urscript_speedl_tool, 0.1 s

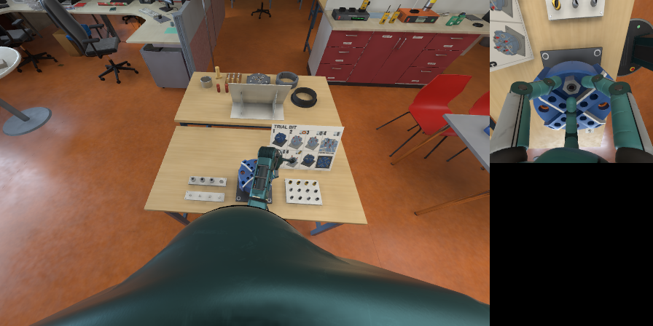R 132 756 419, 1 100 0, -61 0 -80, 38, tips 0 -27 152, 24 14 152, -24 14 152. Camera 962, 0 85 53, 100 0 0

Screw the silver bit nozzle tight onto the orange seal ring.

speedl(in_tool([-0.005, 0.000, 0.022, -0.06, -0.06, -0.35]), a=5)
rq_move(189)
set_thumb([0.000, 0.000, 0.000])
set_index([0.000, 0.000, 0.000])
set_middle([0.000, 0.000, 0.000])
